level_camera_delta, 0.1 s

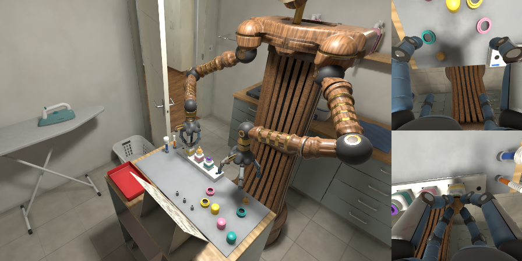R -18 917 1171, 0 100 -1, 16 1 99, 26, tips 0 -23 179, 24 0 179, 0 23 180, -22 0 180. L 251 869 849, 0 100 0, -99 0 11, 186, tips 0 101 179, 104 0 179, 0 -105 179, -104 0 179. Base. Camera 1058, 1 57 82, 100 -2 0

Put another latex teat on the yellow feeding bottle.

R500500500500500500503t500498500i501500500m500502500r498500500 L507514495500500500484t500492500i488500500m500511500r512500500 B500500500
